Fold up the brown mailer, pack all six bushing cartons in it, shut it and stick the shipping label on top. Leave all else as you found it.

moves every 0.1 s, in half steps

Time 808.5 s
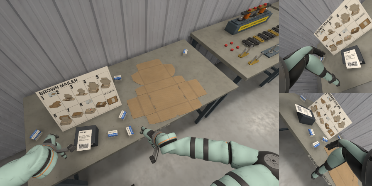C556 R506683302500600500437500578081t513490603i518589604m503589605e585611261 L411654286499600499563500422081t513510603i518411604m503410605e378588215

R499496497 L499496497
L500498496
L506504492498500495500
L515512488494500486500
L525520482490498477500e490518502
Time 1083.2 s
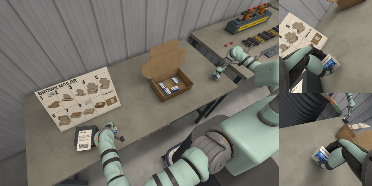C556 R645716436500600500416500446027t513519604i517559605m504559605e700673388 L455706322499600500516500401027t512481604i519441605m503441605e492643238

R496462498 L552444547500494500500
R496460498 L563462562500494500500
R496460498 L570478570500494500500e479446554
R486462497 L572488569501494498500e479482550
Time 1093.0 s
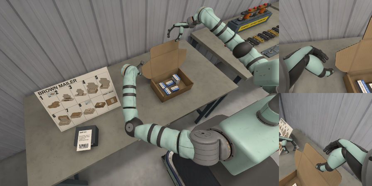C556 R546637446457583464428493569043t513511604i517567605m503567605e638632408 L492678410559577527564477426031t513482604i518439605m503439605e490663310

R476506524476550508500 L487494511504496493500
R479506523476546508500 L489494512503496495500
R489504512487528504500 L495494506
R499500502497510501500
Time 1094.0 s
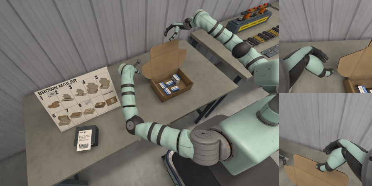C556 R541638451442575467454503589043t513511604i517567605m503567605e636631407 L490678413561574530565476428031t513482604i518439605m503439605e491662312

hold
hold
R504496497
hold
R505526491t500506500i500495500m501494500
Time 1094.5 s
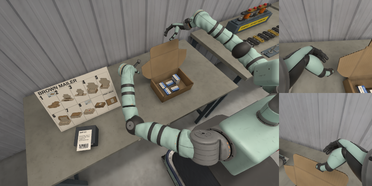C556 R541639451442575468454503589043t513511604i517567605m503567605e636631407 L490678413561574530565476428031t513482604i518439605m503439605e491662312

R510578480t500511500i500490500m501489500
R514592478t500509499i500495499m500497499
R513564484499500502500t499500500i500499500m500499500
R507532490t500502500i500497500m500497500
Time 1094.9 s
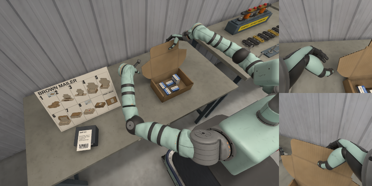C556 R543656447441574468455503589030t513519604i517561605m503562605e643643409 L490678413561574530565476428031t513482604i518439605m503439605e491662312

R503510495t500507499i500495500m500496500
Rt502521494i500486497m500492498
Rt500502500i500498500m500498500
Rt500505499i500496499m500497499
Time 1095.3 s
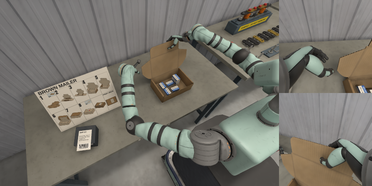C556 R543656447442575468454503589012t513530602i517552604m503556604e644644409 L490678413561574530565476428031t513482604i518439605m503439605e491662312

R503498499t499494503i500501502m500498501
Rt500498502i500498501m500496501
Rt500500502
Rt500503501i500495500m500496500
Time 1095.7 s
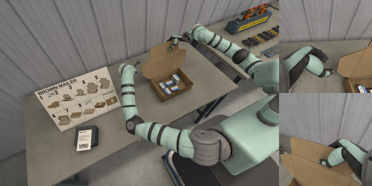C556 R543656447442575468454503589013t513527605i517551605m504552605e644644409 L490678413561574530565476428031t513482604i518439605m503439605e491662312

Rt500505500i500495500m500495500
R503498499t500506500i500495500m500495500
Rt500506500i500495500m500495500
Rt500505500i500498500m500495500
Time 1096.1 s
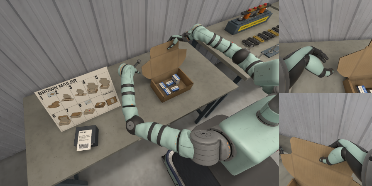C556 R543656447442575468454503589002t513533605i517547606m504547605e644644409 L490678413561574530565476428031t513482604i518439605m503439605e491662312

Rt500505500i500500499m500495500
Rt501513495i500490496m500496498
Rt503525487i499481491m500493495
Rt505533479i498475487m501489493
R504496497t504532480
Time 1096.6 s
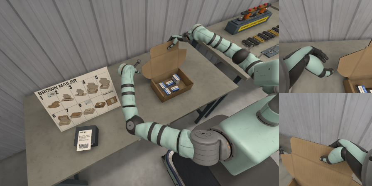C556 R543657447442575468454503589000t513536604i518546605m504544605e643644409 L490678413561574530565476428031t513482604i518439605m503439605e491662312

Ri498475487
Rm498489494
R504496497i498476487
hold
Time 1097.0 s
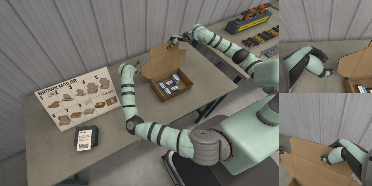C556 R543656447442575468454503589000t514536604i518545606m504544605e644644409 L490678413561574530565476428031t513482604i518439605m503439605e491662312

hold
R505496498508500506500
R507496495523500512500
R509496491532500517500
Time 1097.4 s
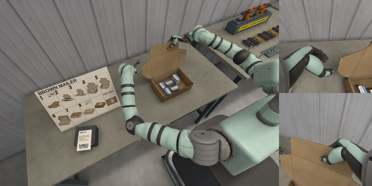C556 R543656447439575474454494589000t513535604i517545606m501543604e647646409 L490678413561574530565476428031t513482604i518439605m503439605e491662312

R511496488535500520500
R512498486536500521500
R513500484536500521500
R511500483535500520500
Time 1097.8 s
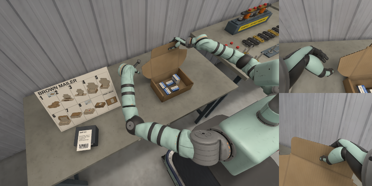C556 R544656445428569493457464583000t514535604i517545606m501542604e655655408 L490678413561574530565476428031t513482604i518439605m503439605e491662312

R510502485531500518500
R510506485527500517500
R512508486526500516500t502533480i498476486m503492495
R510510485526502516500
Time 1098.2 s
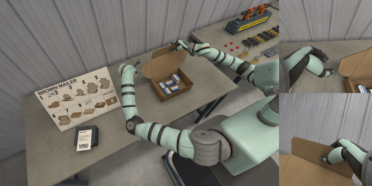C556 R546656442421561507462442572000t515535604i517545606m503542604e658666405 L490678413561574530565476428031t513482604i518439605m503439605e491662312

R508514484526502516500
R508518484524500515500m498492495
R507522486524498515500
R506528488521498516500t500531482
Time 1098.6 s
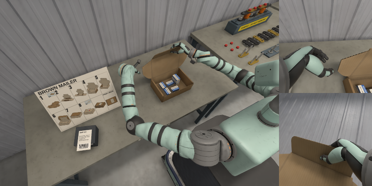C556 R548657439416550519469426559000t515537603i518547606m504545605e659678398 L490677413561574530565476428031t513482604i518439605m503439605e491662312

R506530492519498515500t503530481i497474486m500489493
R504528497513498509500
R502522501
hold
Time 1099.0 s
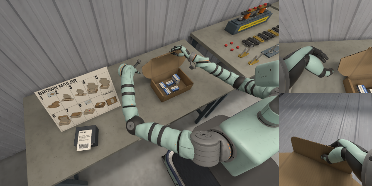C556 R548660438413542525475417550000t514540603i518549607m500548606e658685393 L490678413561574530565476428031t513482604i518439605m503439605e491662312

hold
hold
hold
hold
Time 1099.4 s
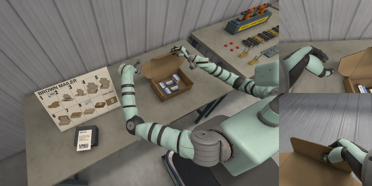C556 R548660438412542525475417550000t514540603i518549607m500548606e658686392 L490678413561574530565476428031t513482604i518439605m503439605e491662312

hold
R507512490489500494500t503526484i497475487m504486493
R513516480480500490500t501512495i499488496m502494498
R516520477475498487500t500499500i500501500m500499500
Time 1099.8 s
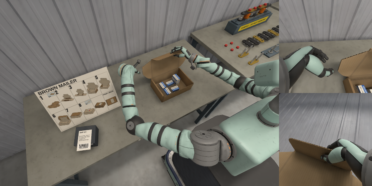C556 R550661435414545522473421555000t514539603i519548606m502551606e660685393 L490678413561574530565476428031t513482604i518439605m503439605e491662312

R516522477473498486500m498499499
R515526476472500485500t501499499i499502500m499497498
R513532475472500485500t501498499i499500499m500493497
R514538478476500485500t501497500i499500499m501490497e516492504
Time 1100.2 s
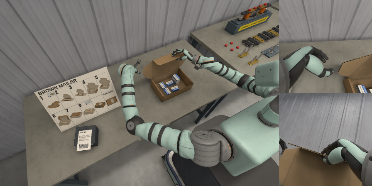C556 R553664429417555512466434568014t513536603i519556608m500569609e665683394 L490677413561574530565476428031t513482604i518439605m503439605e491662312

R511544483478500486500t500488501i499503498m501488496
R504548493480500487500t500480501i499506497m501488496
R500548500483500489500t500473500i498510496m500486496
R495544504t501470497i499515497m499484496
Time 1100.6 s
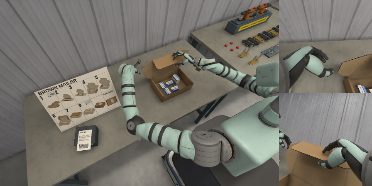C556 R555671427421561507463443573040t513518604i518563605m503577607e667683394 L490678413561574530565476428031t513482604i518439605m503439605e491662312

R495530506491500495500t500482499i500512500m499491496
R497522505t500495500m500499497
R497516505t499503501i500502501m500500498
R498510504m500502500
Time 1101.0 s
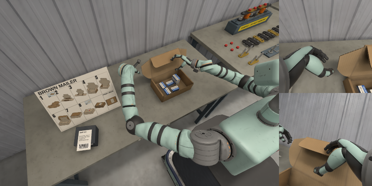C556 R554676428422562505462446575058t513502604i518575605m503570602e666684393 L490678413561574530565476428031t513482604i518439605m503439605e491662312

R500506500
R506490488m499502501
R514470473m499502502
R518450464m499503502
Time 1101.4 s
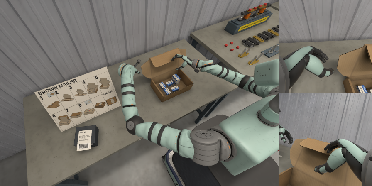C556 R555674426422563505462447575057t512504604i517575605m503573603e667684393 L490678413561574530565476428031t513482604i518439605m503439605e491662312

R525438465m500502502
R540452484m500502502e532472517
R557470507
R577476522497500501500m500500501
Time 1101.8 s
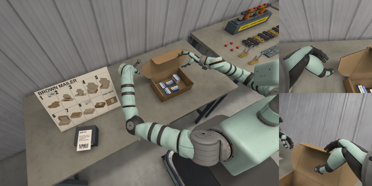C556 R564664423422563505462447575059t512504604i517575605m503577606e675679396 L490678413561574530565476428031t513482604i518439605m503439605e491662312

R589478533494500499500m500499500
R585484553489502494500m500498499
R574492574483506493500
R558498589479508493500
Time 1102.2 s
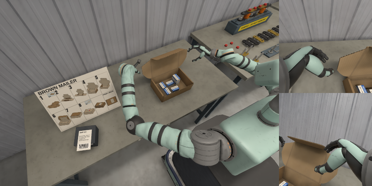C556 R582661435424565501462454581058t512504604i517575605m503575605e692667397 L490677413561574530565476428031t513482604i518439605m503439605e491662312

R543508595475508492500m500499500
R537510598470510489500
R535510597466514487500
R533516580461516484500
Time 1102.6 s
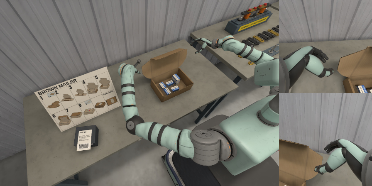C556 R591664456429570491466477591058t512504604i517575605m503574605e692654401 L490678413561574530565476428031t513482604i518439605m503439605e491662312

R526524559453516482500
R512532533451516481500
R499540511457516482500
R487544495474512489500
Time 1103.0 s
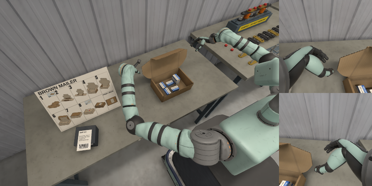C556 R594671464436572475475511596058t512504604i517575605m503574605e684649406 L490678413561574530565476428031t513482604i518439605m503439605e491662312

R480538487489504494500
R487520491
R497504494
R500498496
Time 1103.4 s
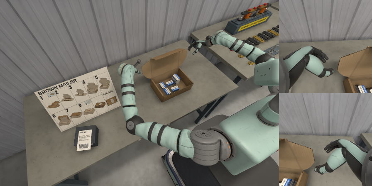C556 R591678463438572471479520596058t512504604i517575605m503574605e681651406 L490678413561574530565476428031t513482604i518439605m503439605e491662312

hold
hold
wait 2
R498496499
hold
